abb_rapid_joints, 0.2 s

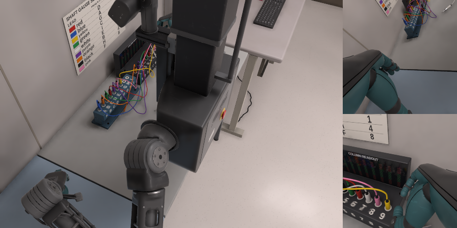R joints 16 50 35 60 77 -97 -32, 440 -645 122, -3 53 -85, 99 10 3, 12, tips 18 28 106, 17 66 108, 7 43 74, -10 40 66. L joints -34 42 65 140 101 -101 -33, 254 397 228, -1 0 -100, -64 77 0, 96, tips 15 12 123, 21 -106 124, 4 -106 125, -13 -107 122. Torso joints 381. Base. Camera -213 666 1148, 26 -60 -76, -90 -44 3
T_ROB_R: MoveAbsJ [15.5,50.1,35.5,60.0,76.9,-97.3,-32.2], vmax, fine, tool0;
T_ROB_R: g_MoveTo 11.7;
T_ROB_R: Set_thumb [17.7,28.0,106.5];
T_ROB_R: Set_index [17.3,66.1,107.7];
T_ROB_R: Set_middle [6.6,43.3,74.4];
T_ROB_R: Set_ring [-10.2,40.4,65.7];
T_ROB_L: MoveAbsJ [-34.4,41.8,65.5,140.4,101.0,-100.8,-32.7], vmax, fine, tool0;
T_ROB_L: g_MoveTo 96.0;
T_ROB_L: Set_thumb [15.0,12.0,123.1];
T_ROB_L: Set_index [21.1,-105.7,124.2];
T_ROB_L: Set_middle [4.0,-106.2,125.3];
T_ROB_L: Set_ring [-12.5,-106.9,121.5];
Set_torso [381.0];
Set_base [0.0,0.0,0.0];

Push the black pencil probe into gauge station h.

T_ROB_R: MoveAbsJ [15.5,50.2,35.3,60.1,76.7,-97.1,-31.8], vmax, fine, tool0;
T_ROB_R: g_MoveTo 12.2;
T_ROB_R: Set_thumb [18.3,28.0,106.3];
T_ROB_R: Set_index [17.1,66.6,107.3];
T_ROB_R: Set_middle [6.6,43.4,74.2];
T_ROB_R: Set_ring [-10.1,40.2,65.4];
